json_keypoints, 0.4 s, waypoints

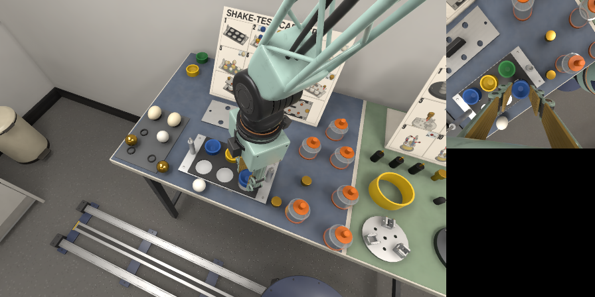R 449 -317 65, 0 0 -100, -71 70 0, 50. Base. Camera 404 -31 680, 20 -47 -86, -92 -39 0
{"arm": {"points": [448.4, -316.7, 185.4, 473.3, -341.7, 65.5, 423.9, -292.8, 65.3]}, "base": [0.0, 0.0, 0.000]}

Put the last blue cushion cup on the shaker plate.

{"arm": {"points": [447.7, -316.1, 170.8, 470.7, -339.4, 50.8, 423.9, -293.0, 50.9]}}
